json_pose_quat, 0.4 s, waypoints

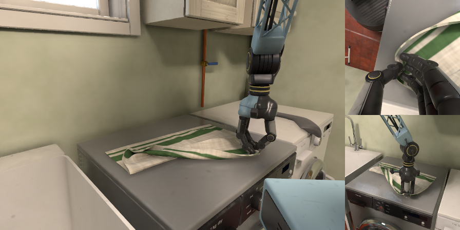R 535 124 27, -1 -2 -100, 46 89 -2, 2, tips 0 -10 176, 30 1 177, 0 15 179, -30 4 177. Camera -134 364 326, 96 5 -28, 5 -100 0
{"arm": {"position": [0.535, 0.124, 0.027], "rotation": [0.004, -0.239, -0.971, 0.011], "gripper": 0.002, "thumb": [0.000, -0.010, 0.176], "index": [0.030, 0.001, 0.177], "middle": [0.000, 0.015, 0.179], "ring": [-0.030, 0.004, 0.177]}}

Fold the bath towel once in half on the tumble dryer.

{"arm": {"position": [0.540, 0.125, 0.040], "rotation": [0.002, -0.254, -0.967, 0.010], "gripper": 0.000, "thumb": [0.000, 0.002, 0.171], "index": [0.030, -0.001, 0.176], "middle": [0.000, 0.007, 0.177]}}
